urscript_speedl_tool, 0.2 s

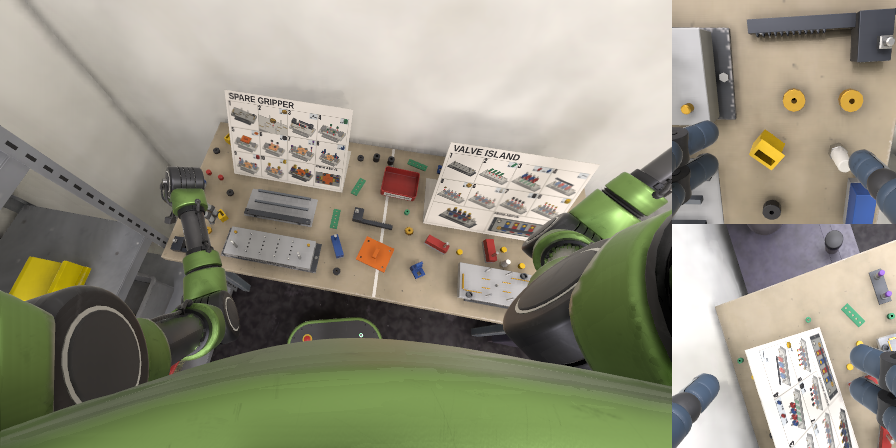R 706 477 393, 30 95 0, -40 12 -91, 84, tips 0 -51 146, 12 50 147, -12 50 147. L -430 840 394, 1 100 0, -96 1 27, 83, tips 0 51 146, 12 -49 147, -12 -50 147. Base. Head -4 67. Camera 965, 0 92 39, 100 0 0

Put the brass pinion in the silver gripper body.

speedl(in_tool([0.003, -0.001, 0.003, 0.00, 0.00, 0.00]), a=5) # right
rq_move(85) # right
set_thumb([0.000, 0.000, 0.000]) # right
set_index([0.000, 0.000, 0.000]) # right
set_middle([0.000, 0.000, 0.000]) # right
speedl(in_tool([-0.001, -0.002, 0.000, 0.00, 0.00, 0.00]), a=5) # left
rq_move(85) # left
set_thumb([0.000, 0.000, 0.000]) # left
set_index([0.000, 0.000, 0.000]) # left
set_middle([0.000, 0.000, 0.000]) # left
set_base([-0.001, 0.027, 0.00])
set_head([0.00, 0.00])
